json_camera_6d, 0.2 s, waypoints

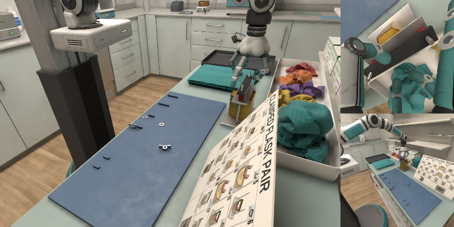R 292 -137 758, 5 84 54, 88 22 -42, 41, tips 0 -29 133, 105 -34 136, 17 22 132, -17 22 133, -102 -33 137. Base. Camera 496, -4 -84 -54
{"arm": {"position": [0.292, -0.137, 0.758], "rotation": [0.475, -0.495, 0.728, 0.879, 0.224, -0.422], "gripper": 0.041, "thumb": [0.000, -0.029, 0.133], "index": [0.105, -0.034, 0.136], "middle": [0.017, 0.022, 0.132], "ring": [-0.017, 0.022, 0.133], "little": [-0.102, -0.033, 0.137]}, "base": [0.000, 0.000, 0.000]}

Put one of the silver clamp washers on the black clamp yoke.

{"arm": {"position": [0.292, -0.141, 0.756], "rotation": [0.475, -0.492, 0.729, 0.879, 0.232, -0.417], "gripper": 0.040, "thumb": [0.000, -0.028, 0.133], "index": [0.112, -0.036, 0.129], "middle": [0.017, 0.023, 0.132], "ring": [-0.017, 0.022, 0.133], "little": [-0.109, -0.035, 0.132]}, "base": [0.000, 0.000, 0.000]}
